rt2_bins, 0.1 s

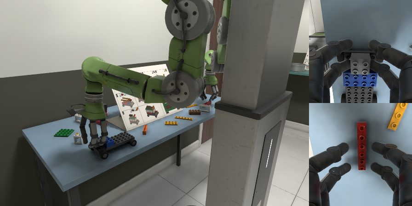R 329 -498 51, 0 0 -100, 100 10 0, 32, tips 18 -24 147, 18 24 147, -18 24 146, -18 -24 147. L 303 309 61, 1 12 -99, 100 -1 0, 22, tips 18 19 146, 18 -19 146, -18 -20 147, -18 21 147. Base. Camera -306 587 413, 69 -66 -31, -69 -72 0

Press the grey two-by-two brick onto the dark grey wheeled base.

0 128 128 128 128 128 128 190 128 128 128 128 128 128 128 128 128 128 128 128 128 128 127 132 129 128 209 128 128 128 128 128 128 128 128 128 128 128 128 128 128 128
